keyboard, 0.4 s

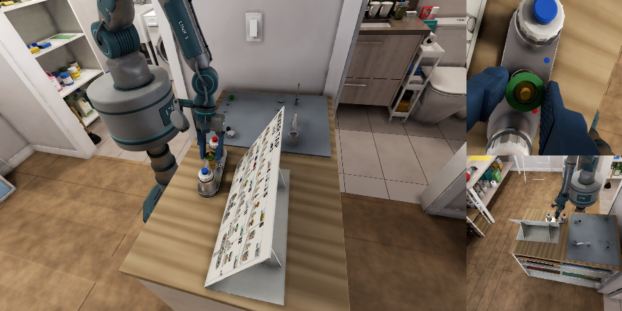R -140 530 552, -15 96 -23, -97 -10 20, 39. Base. Camera 615, -6 70 71, 100 8 0

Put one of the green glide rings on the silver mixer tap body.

> f4 x5
